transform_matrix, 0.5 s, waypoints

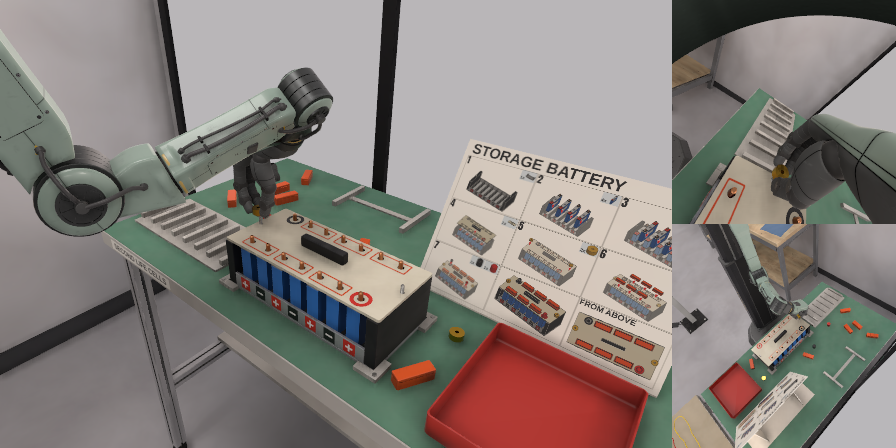R 510 7 1005, 0 0 -100, 3 100 0, 14, tips 19 39 148, 31 72 150, 8 72 149, -14 51 68. Base. Camera 70 -658 1414, 61 62 -49, 72 -69 2
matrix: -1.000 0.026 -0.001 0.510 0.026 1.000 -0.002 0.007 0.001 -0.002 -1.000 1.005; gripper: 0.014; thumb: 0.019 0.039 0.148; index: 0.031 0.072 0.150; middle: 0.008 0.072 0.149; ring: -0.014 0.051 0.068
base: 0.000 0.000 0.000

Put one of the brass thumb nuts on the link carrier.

matrix: -1.000 0.026 -0.001 0.512 0.026 1.000 -0.003 0.006 0.001 -0.003 -1.000 1.003; gripper: 0.000; thumb: 0.022 0.060 0.141; index: 0.029 0.062 0.147; middle: 0.008 0.063 0.146
